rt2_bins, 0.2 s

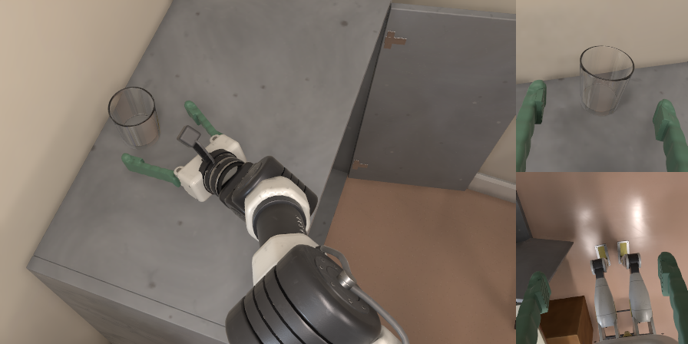R 432 29 721, 0 0 -100, 0 -100 0, 124. L 514 963 508, 37 84 -41, 91 -40 0, 123. Camera 90 619 1413, 41 17 -90, 35 -94 -2

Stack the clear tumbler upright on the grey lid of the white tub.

0 128 128 128 128 128 128 0 130 131 127 128 128 128 1
